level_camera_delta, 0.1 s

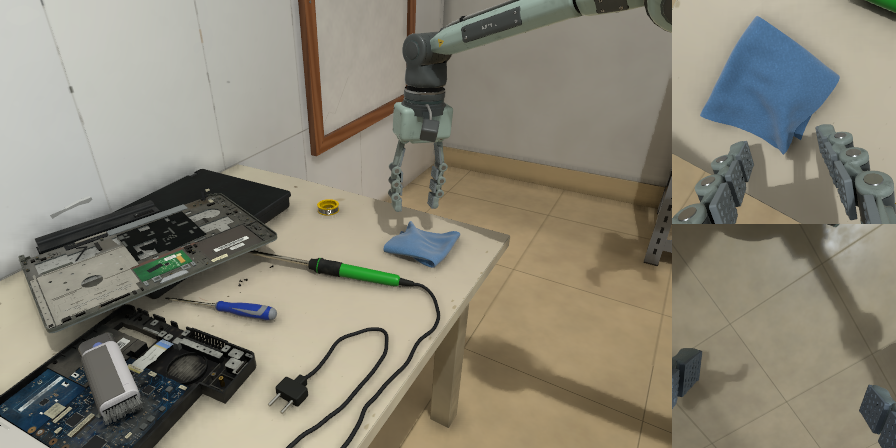R 687 277 830, 0 100 0, -99 0 -17, 116. L 117 388 740, -5 100 -5, -98 -6 -19, 53. Camera 465, -3 50 86, 100 5 0

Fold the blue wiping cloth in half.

R500500500 L502509504507476501468
